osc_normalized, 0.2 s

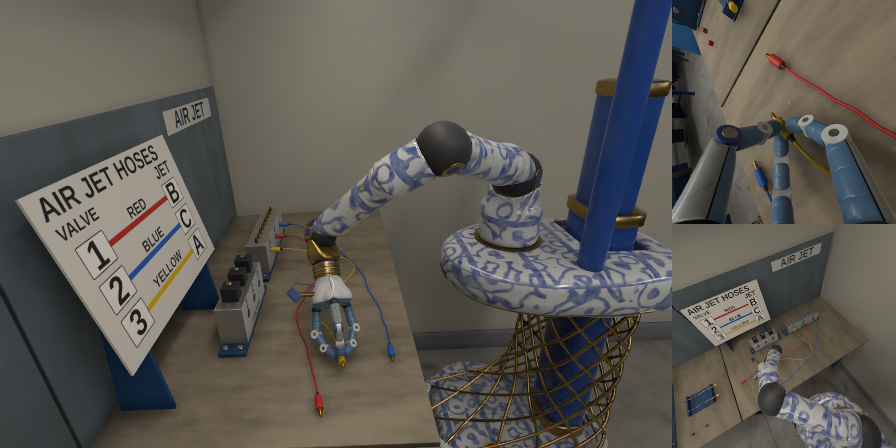R 490 295 33, -14 70 -70, 15 -69 -71, 9, tips 0 -12 144, 13 3 145, -13 3 145. Base. Camera 448 884 572, 5 -91 -41, -100 -3 -6

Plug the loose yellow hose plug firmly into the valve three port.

[0.098, -0.044, 0.047, -0.003, 0.000, -0.218, 1.00, 0.000, 0.011, -0.002, -0.015, -0.004, -0.008, 0.018, -0.003, -0.008, 0.000, 0.000, 0.000]
